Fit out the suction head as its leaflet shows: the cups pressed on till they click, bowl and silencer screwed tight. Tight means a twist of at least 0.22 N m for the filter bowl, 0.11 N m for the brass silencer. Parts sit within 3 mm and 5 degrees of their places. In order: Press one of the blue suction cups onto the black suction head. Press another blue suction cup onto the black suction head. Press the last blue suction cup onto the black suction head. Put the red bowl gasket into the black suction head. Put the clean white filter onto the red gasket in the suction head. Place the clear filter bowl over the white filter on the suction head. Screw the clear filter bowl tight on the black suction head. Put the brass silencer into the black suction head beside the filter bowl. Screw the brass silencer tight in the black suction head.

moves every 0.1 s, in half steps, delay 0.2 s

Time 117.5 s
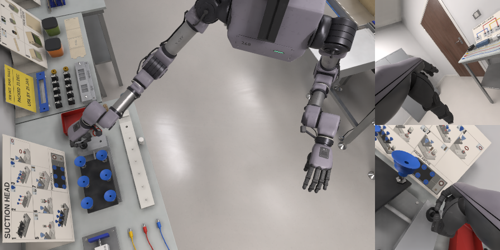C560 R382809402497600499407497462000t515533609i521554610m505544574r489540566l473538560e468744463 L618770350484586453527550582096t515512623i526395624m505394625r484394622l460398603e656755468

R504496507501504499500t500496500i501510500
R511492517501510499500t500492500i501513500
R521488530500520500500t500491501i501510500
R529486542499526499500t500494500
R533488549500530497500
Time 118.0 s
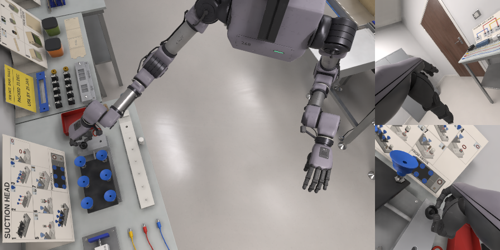C560 R384808405497600500406497467008t515530609i522562610m505544574r489540566l473538560e468744465 L618770350484586452527550582096t515512623i526395624m505394625r484394622l460398603e656755468

R536490554500534497500
R537498556500534497500
R537508556500534497500
R536518552500532497500
R533524546500532497500
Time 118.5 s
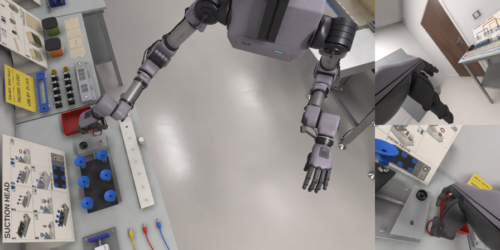C560 R393806418498600500400498494014t515526609i523566610m505544574r489540566l473538560e471747481 L618770350484587453528550582096t515512623i526395624m505394625r484394622l460398603e656755468

R526524539500526497500
R518520527501518499500
R510512516501510499500
R506506506
R501502501500502500500
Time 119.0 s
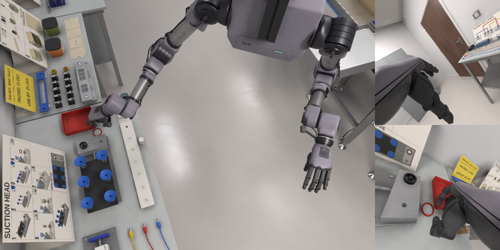C560 R400811428500600500401500517014t515526609i523566610m505544574r489540566l473538560e474749488 L618770350484586453527550582096t515512623i526395624m505394625r484394622l460398603e656755468

hold
R500500500
hold
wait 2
R499518496
R496536493
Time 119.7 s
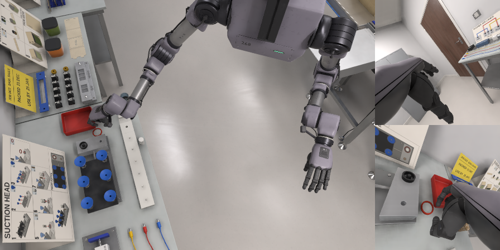C560 R400812428500600500402500519014t515526609i523566610m505544574r489540566l473538560e475749488 L618770350484586453527550582096t515512623i526395624m505394625r484394622l460398603e656755468

R496548490
R496546493
R497540497
R499530499
R504524502
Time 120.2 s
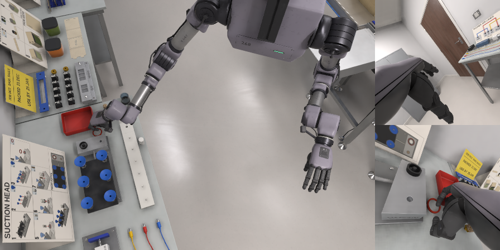C560 R399821426500600500402500518014t515526609i523566610m505544574r489540566l473538560e477751481 L618770350484586452527550582096t515512623i526395624m505394625r484394622l460398603e656755469

R511518503
R520510506500502500500
R528504506500506500500
R530502508500512500500
R528502509500518500500
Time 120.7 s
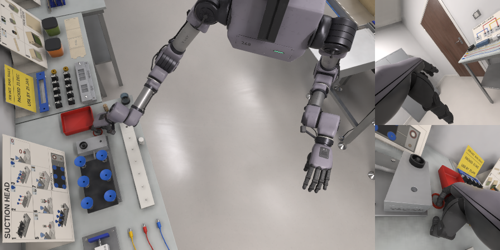C560 R402826427500600500402500519014t515526609i523566610m505544574r489540566l473538560e480753479 L618770350484586453527550582096t515512623i526395624m505394625r484394622l460398603e656755468

R524500508500526500500
R522500509500534500500
R521500508500538500500
R518500507501540499500
R518500507501538499500
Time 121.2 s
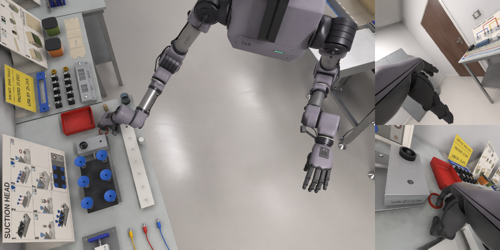C560 R408826429500600500408500540014t515527608i523566609m505544574r489540566l473538560e483755480 L618770350484586452527550582096t515512623i526395624m505394625r484394622l460398603e656755468

R517500506500534500500
R513502507500528500500
R508502506501520499500
hold
R503500500500504500500
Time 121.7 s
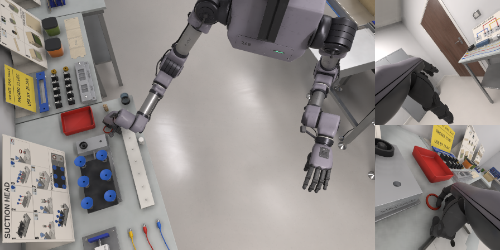C560 R412826431500600500424500565014t515526609i523566609m505544574r489540566l473538560e484756474 L618770350484586452527550582096t515512623i526395624m505394625r484394622l460398603e656755468

hold
hold
R501502501
Rt500500499
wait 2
R499490499
R496478498
R483468500501496501500t499499501
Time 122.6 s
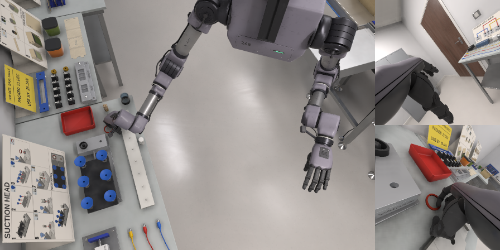C560 R413826431500600500427500568013t516527608i523566609m505544574r489540566l473538560e484755473 L618770350484586452527550582096t515512623i526395624m505394625r484394622l460398603e656755468

R472468502
R469470505500496500500
R472476505500496500500
R480486505
R493494501500498500500
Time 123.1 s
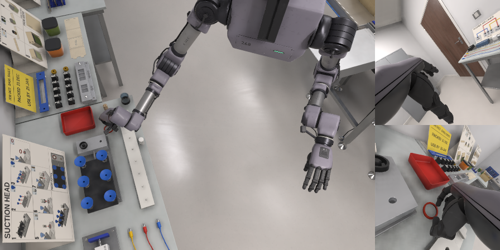C560 R408819431500600500425500566014t515526609i523566609m505544574r489540566l473538560e481754475 L618770350484586452527550582096t515512623i526395624m505394625r484394622l460398603e656755468

hold
R500500500
hold
hold
R501508501t500499500i500502500
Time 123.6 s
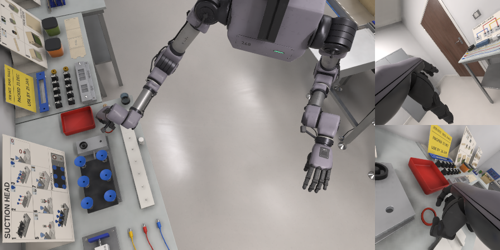C560 R406817432500600500424500565014t515526609i523566609m505544574r489540566l473538560e479753476 L618770350484586453528550582096t515512623i526395624m505394625r484394622l460398603e656755468

R501514501t500495500i500505500
R501520501t501492501i501508500
R500520500t501490502i501510502
R500522500
R501522499t500496501
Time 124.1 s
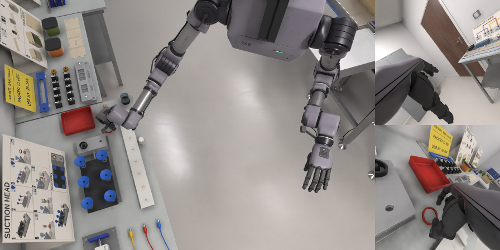C560 R406819432500600500424500565021t515521609i523571610m505544574r489540566l473538560e480753475 L618770350484586453527550582096t515512623i526395624m505394625r484394622l460398603e656755468

R501524499
R500522500i500501500
R500516500
hold
R501508501
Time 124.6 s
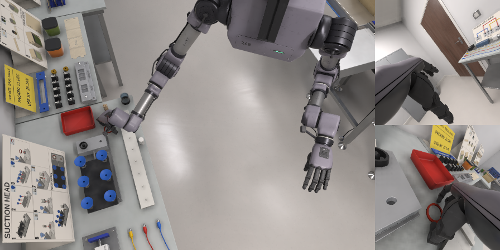C560 R406825432500600500424500565032t516514610i524578611m505544574r489540566l473538560e481753472 L618770350484586452527550582096t515512623i526395624m505394625r484394622l460398603e656755468

Ri500501501
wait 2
Rt501504499i500497499
Rt501505499i500495499
hold
Rt500504500i500496500
Rt500506500
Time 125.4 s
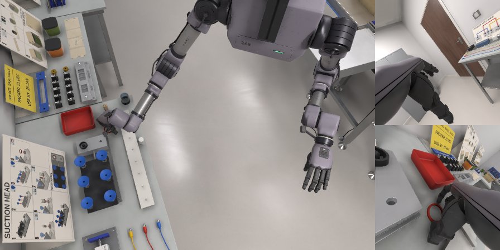C560 R405826432500600500424500565028t516516609i524576610m505544574r489540566l473538560e481754472 L617770350484586453527550582096t515512623i526395624m505394625r484394622l460398603e656755468

Rt500502500i500498500
Rt500504499i500496499m500500497r500501498l500500498
R503500503r500500497
R503494503t500505499m500500497r500500497l500500497
R501486501i500496499m500500497r500500497
R500478500
R500474500i500495499m500500497r500500497l500500498
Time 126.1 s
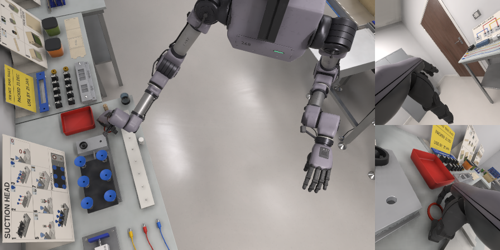C560 R406825432500600500424500565024t515519608i523573609m505544571r489540563l473538557e481754472 L618770350484586453527550582096t515512623i526395624m505394625r484394622l460398603e656755468

R500472500
R500476500m500500497r500501497l500500498
hold
Rt501504499m500501498l500501498
Rr500501499
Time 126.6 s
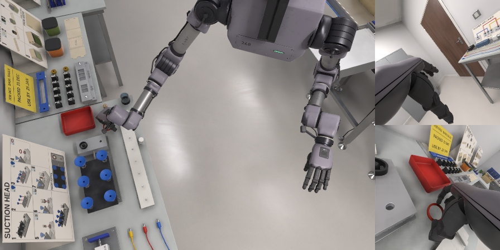C560 R406819432500600500424500565024t515520608i523573610m505544567r489540559l473538555e480753475 L618770350484586453527550582096t515512623i526395624m505394625r484394622l460398603e656755468

hold
hold
Rm500500499l500501499
R499500499
hold
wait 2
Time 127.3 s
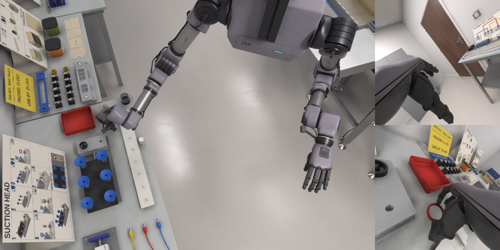C560 R406819432500600500424500565025t515519608i523573610m505545564r488542557l472539552e479753475 L618770350484586453527550582096t515512623i526395624m505394625r484394622l460398603e656755468

R496492496500494500500
R492484489500488500500
R485472481499482501500
R479466476497476500500
R475462468497470500500
R472462465499466501500
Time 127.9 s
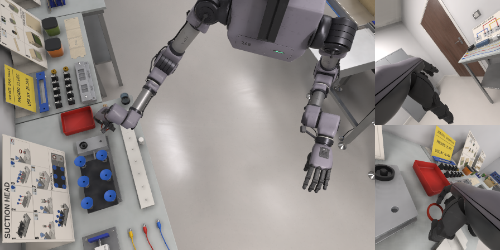C560 R404816430500600500419500559025t515519608i523573610m505545564r488542557l472539552e478752476 L618770350484586453527550582096t515512623i526395624m505394625r484394622l460398603e656755468

R471466461497466503500
R470472460496466501500
R466482455496466501500
R463492453499466501500
R461502451499466501500
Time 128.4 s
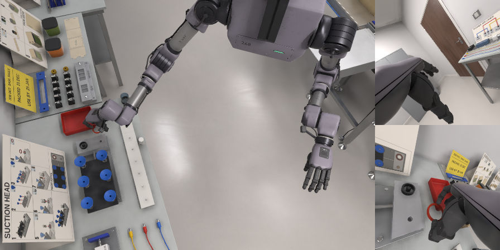C560 R397807421499600498406500533025t515519608i523573610m505545564r488542557l472539552e474749476 L618770350484586453528550582096t515512623i526395624m505394625r484394622l460398603e656755468

R463508450497466503500
R464512454496466501500
R470514457496470501500
R472512465497476503500
R479512473499482501500
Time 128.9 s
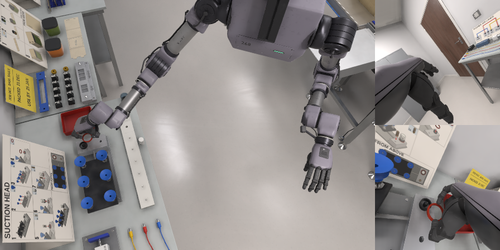C560 R387807408500600496400500503025t515519608i523573610m505545564r488542557l472539552e471746467 L618770350484586452527550582096t515512623i526395624m505394625r484394622l460398603e656755468

R489508486499488501500
R497504494
R500502500
hold
hold
